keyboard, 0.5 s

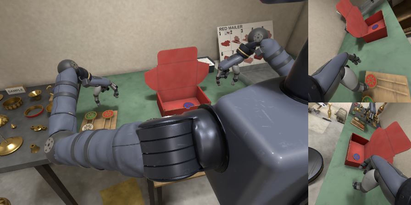R 316 450 699, 8 99 -8, -99 9 14, 28, tips 15 17 124, 15 76 126, 6 44 74, -10 40 67, -21 39 60. L -241 486 654, 3 100 2, -76 4 -65, 74, tips 15 -2 124, 23 -91 126, 6 -92 125, -10 -40 66, -22 -39 59. Base. Camera 1444, -3 62 78, 100 4 0

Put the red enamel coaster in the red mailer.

L> a13 f16 s2 e1
